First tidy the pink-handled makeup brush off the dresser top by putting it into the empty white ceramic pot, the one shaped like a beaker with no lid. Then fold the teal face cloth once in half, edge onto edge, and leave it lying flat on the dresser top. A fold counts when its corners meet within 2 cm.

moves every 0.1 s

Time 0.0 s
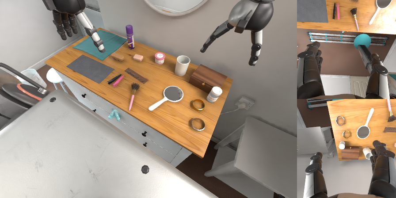C556 R564567341500600500417500555126t500425645i523574647m500574647r477574647e612525271 L449560348500600500583500444126t500576645i523426647m500426647r477426647e375507310 E534556

hold
Ri500503499r500503499
Ri500511495r500511495
Ri500517491r500517491
Ri500519489r500519489
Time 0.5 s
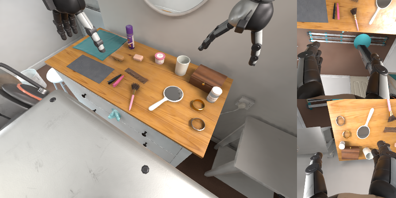C556 R564567341500600500417500555126t500425645i523585641m500574647r477585641e612525271 L449560348500600500583500444126t500576645i523426647m500426647r477426647e375507310 E534556

Ri500514491r500514491
Ri500512491r500512491
Ri500509493r500509493
hold
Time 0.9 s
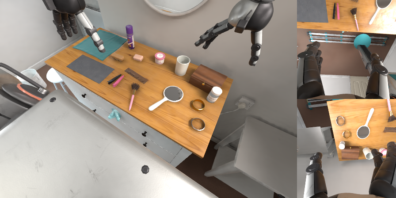C556 R564567341500600500417500555126t500424645i523600631m500574647r477600631e612525271 L449560348500600500583500444126t500576645i523426647m500426647r477426647e375507310 E534556

Ri500504497r500504497
B500501500
B500505500
B500511500
B500517500
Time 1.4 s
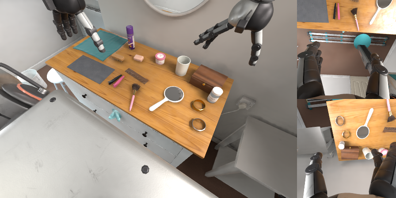C555 R564567341500600500417500555126t500424645i523603629m500574647r477603629e611525272 L448560348500600500583500444126t500576645i523426647m500426647r477426647e374507311 E534556

B499522500
B499527500
B500532500
B500537500
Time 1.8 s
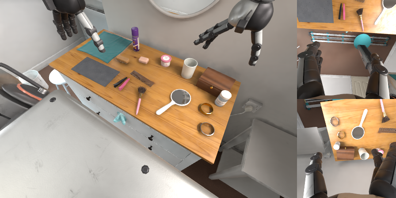C556 R564567341500600500417500555126t500424645i523603629m500574647r477603629e610525273 L449560348500600500583500444126t500576645i523426647m500426647r477426647e373507312 E534556

B499542501
B499546501
B500550500
B500554500
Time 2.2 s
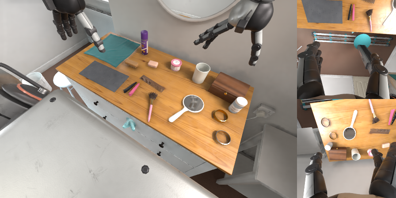C556 R564567341500600500417500555126t500424645i523603629m500574647r477603629e611525272 L449560348500600500583500444126t500576645i523426647m500426647r477426647e374507311 E534556

B499557500
B499561500
B499564500
B499566501
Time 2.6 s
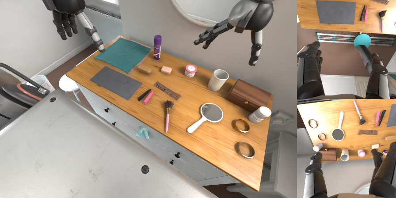C556 R564567341500600500417500555126t500424645i523603629m500574647r477603629e608525273 L449560348500600500583500444126t500576645i523426647m500426647r477426647e371507312 E534556

B499568501
B499570501
B500572500
B499573500
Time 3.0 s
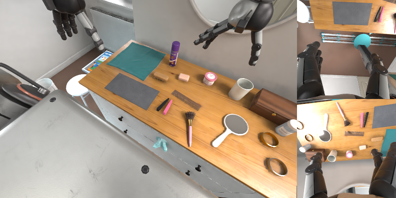C556 R564567341500600500417500555126t500424645i523603629m500574647r477603629e612525271 L449560348500600500583500444126t500576645i523426647m500426647r477426647e375507311 E534556

B499574500
B500574501
B499574501
B499573500
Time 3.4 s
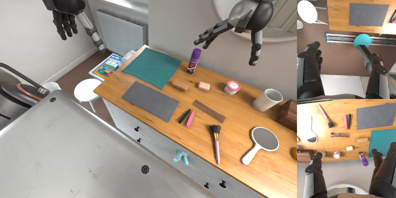C556 R564567341500600500417500555126t500424645i523603629m500574647r477603629e612525271 L449560348500600500583500444126t500576645i523426647m500426647r477426647e375507310 E534556

B499572500
B499571500
B500569501
B500567501
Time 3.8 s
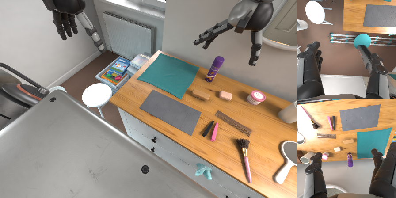C556 R564567341500600500417500555126t500424645i523603629m500574647r477603629e609525274 L449560348500600500583500444126t500576645i523426647m500426647r477426647e372507312 E534556

B499564500
B499562500
B500559500
B500555501
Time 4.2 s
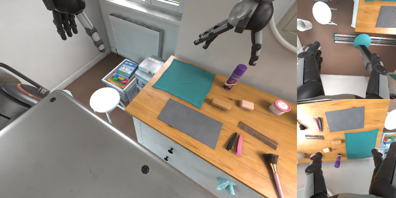C556 R564567341500600500417500555126t500424645i523603629m500574647r477603629e612525271 L449560348500600500583500444126t500576645i523426647m500426647r477426647e375507310 E534556

B499551501
B500547500
B500543500
B499538500
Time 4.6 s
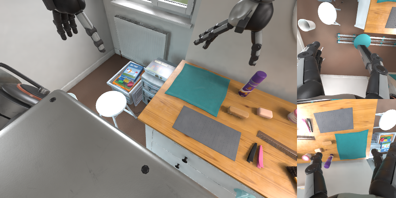C556 R564567341500600500417500555126t500424645i523603629m500574647r477603629e612525271 L449561348500600500583500444126t500576645i523426647m500426647r477426647e375507310 E534556

B500533500
B500528500
B500523500
B500518500
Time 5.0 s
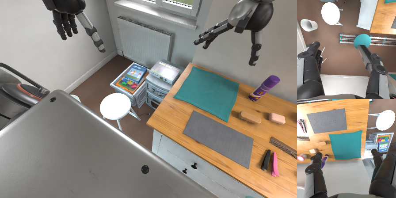C556 R564567341500600500417500555126t500424645i523603629m500574647r477603629e611525272 L449561348500600500583500444126t500576645i523426647m500426647r477426647e374507311 E534556

B500513500
B500507500
hold
hold
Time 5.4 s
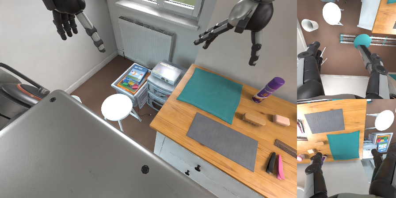C556 R564567341500600500417500555126t500424645i523603629m500574647r477603629e612525271 L449561348500600500583500444126t500576645i523426647m500426647r477426647e375507310 E534556

hold
hold
hold
hold
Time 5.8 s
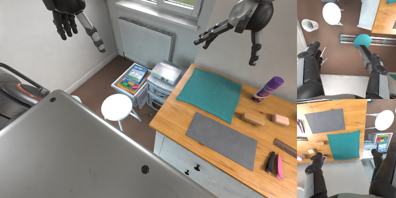C556 R564567341500600500417500555126t500424645i523603629m500574647r477603629e611525271 L449560348500600500583500444126t500576645i523426647m500426647r477426647e374507310 E534556

hold
hold
hold
E495500
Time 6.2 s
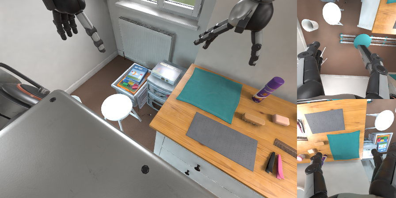C556 R564567341500600500417500555126t500424645i523603629m500574647r477603629e611525271 L449560348500600500583500444126t500576645i523426647m500426647r477426647e374507310 E534556

E476500
E445499
E411499
E383498
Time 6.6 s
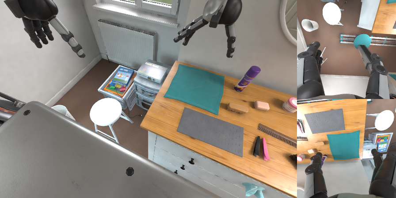C555 R542567351500600500408500539126t500424645i523603629m500574647r477603629e602525292 L428561336500600500592500461126t500576645i523426647m500426647r477426647e362507285 E523556

E368498
E367498
E382499
E409499
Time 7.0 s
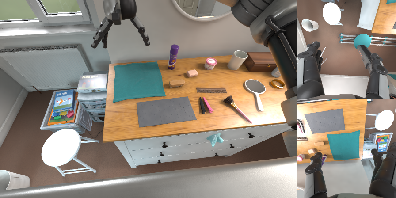C555 R480568357500600500401500490126t500424645i523603629m500574647r477603629e561525333 L386561289500600500600500510126t500576645i523426647m500426647r477426647e353507213 E494555

E445499
hold
hold
hold
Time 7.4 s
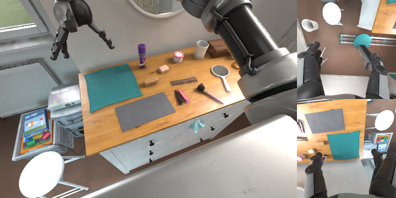C555 R450568348500600500406500466126t500424645i523603629m500574647r477603629e534525345 L376561259500600500594500534126t500576645i523426647m500426647r477426647e362507177 E480555

hold
hold
hold
R506503501501504500500t500503500m500498500
R513507503501508500500t500508500m500492500
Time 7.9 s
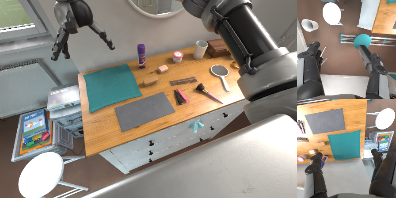C555 R451568348500600501405500469126t500426645i523603629m500572647r477603629e535525346 L376561258500600500594500535126t500576645i523426647m500426647r477426647e363507176 E480555

R525513507502515500500t500512500m500488500
R535519510503521499500t500511500m500489500
R542522511504525499500t500509499m500489499
R545524512505528499500t500507499m500489499
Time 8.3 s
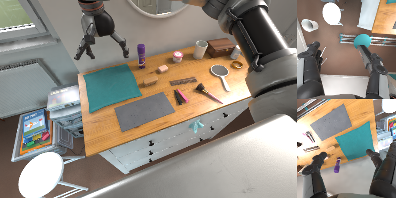C555 R466577352502600506400502502102t500438645i523603629m500558647r477603629e548528349 L375561258500600500594500535126t500576645i523426647m500426647r477426647e362507176 E480555

R546525512505529499500t500506500m500489500e543505504
R546525511504529499500t500506500m500488500e541506502
R546524512504529499500t500507500m500487500e540507500
R546523512504529499500t500508500m500488500
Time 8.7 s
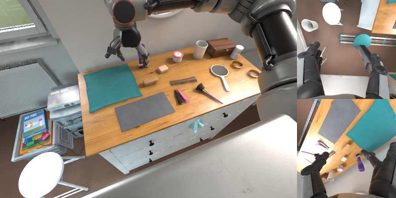C555 R484586357506599511408501540084t500444645i523603629m500546647r477603629e567531350 L376561258500600500594500535126t500576645i523426647m500426647r477426647e363507176 E480555

R545522512504529498500t500509500m500488500
R545521513503529496500t500509500m500488500
R546519513503528495500t500509500m500488500
R545517513503528495500t500509500m500495500
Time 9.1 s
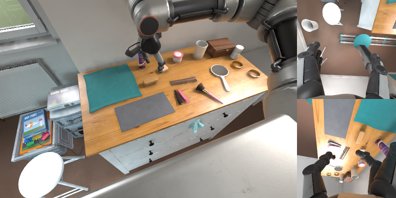C555 R504596363515598511434502575061t500453645i523603629m500532647r477603629e581535348 L375561258500600500594500535126t500576645i523426647m500426647r477426647e362507176 E480555

R545517512502529496500t500509500m500495500e527505493
R546518513502529495500t500510500
R546518513502529495500t500511500
R545518513502528495500m500499500
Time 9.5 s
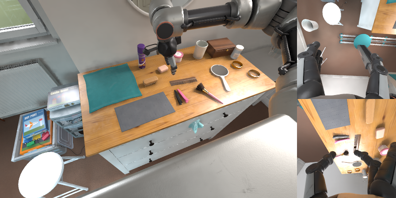C555 R527604369526596504478502598045t500464645i523603629m500527647r477603629e593538345 L376560258500600500594500535126t500576645i523426647m500426647r477426647e363507176 E480555

R545522513502528495500t500507499i500498502m500487497r500498502
R546525514501529495500t500502500i500500499m500499500r500500499
R546529514499529495500t500503499m500498499e518511492
R546532514499528495500t500503500m500506501e515511493
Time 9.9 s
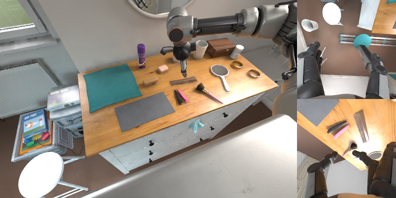C555 R547616375532594491522502597037t500469645i523600632m500523646r477600632e602543342 L376560258500600500594500535126t500576645i523426647m500426647r477426647e363507176 E480555

R546533513499528495500i500504497r500504497e514512493
R546533513499528495500i500504496r500504496
R542531513499526496500
R538527511499523496500i500501499r500501499
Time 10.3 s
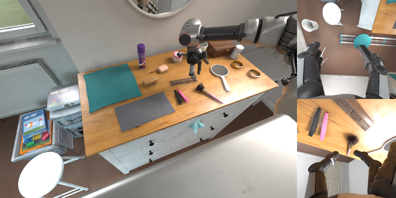C555 R565628379532592476556502583038t500471645i523602629m500526646r477602629e608549339 L376560258500600500594500535126t500576645i523426647m500426647r477426647e363507176 E480555

R528520508500517497500
R517512505500511498500
R507505502
hold
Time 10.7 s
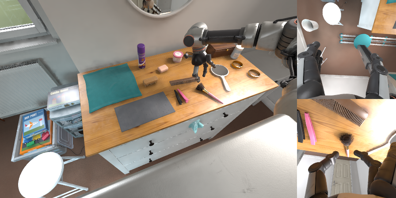C555 R573634382530590470571501571038t500471645i523603629m500527646r477603629e609552338 L375560258500600500594500535126t500576645i523426647m500426647r477426647e363507176 E480555

R500500500501500500500
hold
R501501500
R503504497
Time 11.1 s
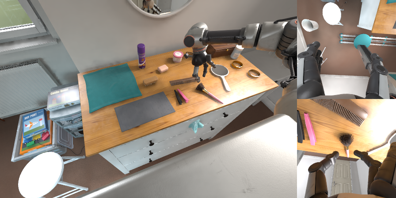C555 R573635382530591470571500571038t500471645i523603629m500527646r477603629e609552338 L376560258500600500594500535126t500576645i523426647m500426647r477426647e363507176 E480555

R507510493
R512518487
R517524483500501500500
R520526482
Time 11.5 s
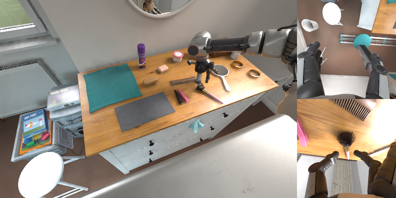C555 R579643376530591470571500570038t500471645i523603629m500527646r477603629e613555335 L376560258500600500594500535126t500576645i523426647m500426647r477426647e363507176 E480555

R518525483e513506490
R513521487e508504493
R509515491e506503495
R505510494
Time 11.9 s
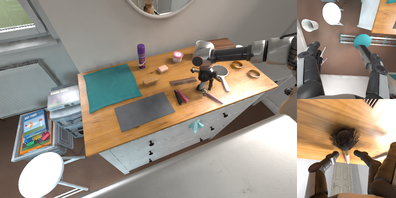C555 R585651370530591470571500570038t500471645i523603629m500527646r477603629e617557332 L376560258500600500594500535126t500576645i523426647m500426647r477426647e362507176 E480555

R503506496
hold
hold
hold
R500501500
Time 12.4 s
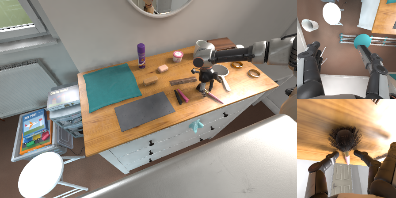C555 R585652370530591470571500570038t500471645i523603629m500527646r477603629e618558331 L375560258500600500594500535126t500576645i523426647m500426647r477426647e363507176 E480555

R501503499
R502505498
R500500500
hold
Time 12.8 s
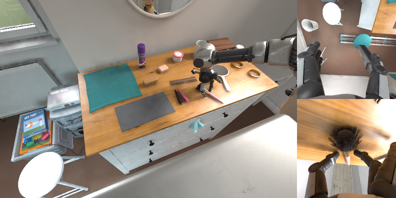C555 R586652370529591470571500570037t500472645i523603629m500527646r477603629e619558331 L376560258500600500594500535126t500576645i523426647m500426647r477426647e363507176 E480555

hold
hold
hold
hold
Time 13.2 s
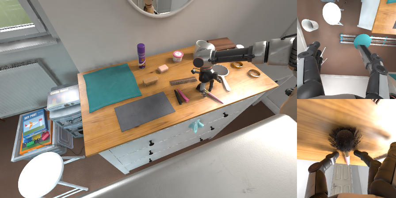C555 R585652370529591470571500570038t500471645i523603629m500527646r477603629e618558331 L376560258500600500594500535126t500576645i523426647m500426647r477426647e363507176 E480555

Rt500504500m500497500
Rt500505500m500496500
Rm500496500
Rt500505500m500496500
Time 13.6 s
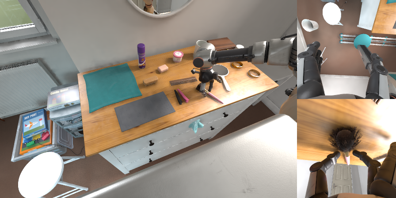C555 R585652370530591470571500570032t500474645i523603629m500524646r477603629e618558331 L376560258500600500594500535126t500576645i523426647m500426647r477426647e363507176 E480555

Rt500505500m500496500
Rt500505500m500496500
Rt500505500m500496500
Rt500505500m500496500
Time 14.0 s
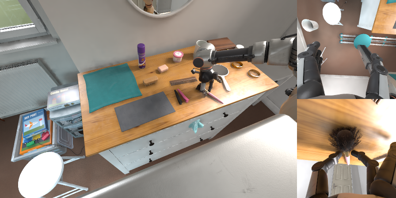C555 R585652370530591470571500570021t500480645i523603629m500519646r477603629e618558331 L376560258500600500594500535126t500576645i523426647m500426647r477426647e363507176 E480555

Rt500505500m500496500
Rt500505500m500496500
Rt500505500m500496500
Rt500505500m500496500
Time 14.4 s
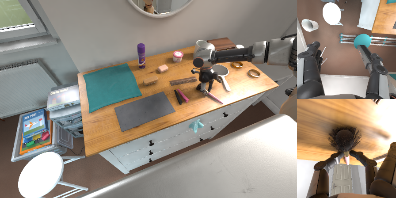C555 R585652370530591470571500570014t500484645i523603629m500515646r477603629e618558331 L376560258500600500594500535126t500576645i523426647m500426647r477426647e363507176 E480555

Rt500503500m500501500
Rt500504499i500499501m500494498r500499501
Rt500508496i500494505m500486494r500494505
Rt500512494m500480491
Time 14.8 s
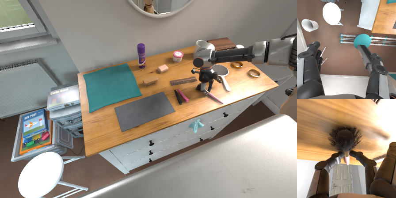C555 R585652370530591470571500570010t500486645i523600631m500514646r477600631e618558331 L376560258500600500594500535126t500576645i523426647m500426647r477426647e363507176 E480555

Ri500494505r500494505
Rt500509496i500494505m500485494r500494505
Rt500505498i500494505m500491497r500494505
Rt500504499i500493505r500493505
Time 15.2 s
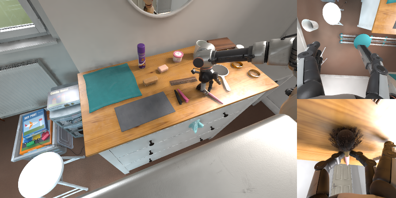C555 R585652370530591470571500570010t500486644i523594637m500514646r477594637e618558331 L376560258500600500594500535126t500576645i523426647m500426647r477426647e363507176 E480555

Rm500491497
R500498500i500497502r500497502
R500494500i500497502r500497502
R500487501500501500500
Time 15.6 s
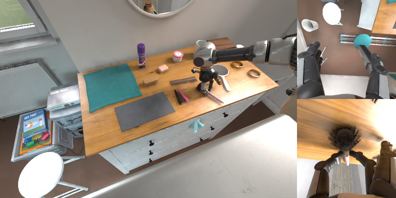C555 R585650370530591470571500570011t500485645i523589640m500514646r477589640e619557331 L376560258500600500594500535126t500576645i523426647m500426647r477426647e363507176 E480555

R500476503501502501500
R501466507503503502500
R502458515507505504500t500506498
R503453523510508507500
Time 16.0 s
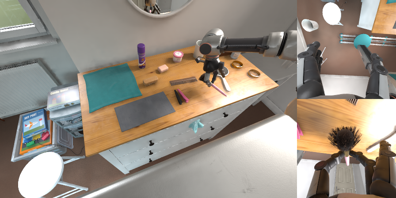C555 R586635375523594476576498565011t500485645i523587641m500514646r477587641e623553327 L376560258500600500594500535126t500576645i523426647m500426647r477426647e363507176 E480555

R504451531513511509500m500492497
R505451536515513510500e512486487
R506452539516513511500e511486487
R505454540518514511500m500491497
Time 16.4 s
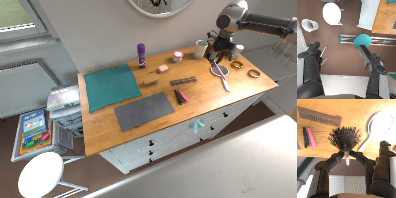C555 R587613391505600496587498549011t500486645i523587641m500514646r477587641e629547321 L376560258500600500594500535126t500576645i523426647m500426647r477426647e363507176 E480555

R505458541519515510500t500507497i500499500m500489496r500499500
R504462543521515509500t500508497m500487495
R505468545523516508500t500510496i500498501m500485494r500498501
R505473547524516507500t500511496i500496502m500483493r500496502
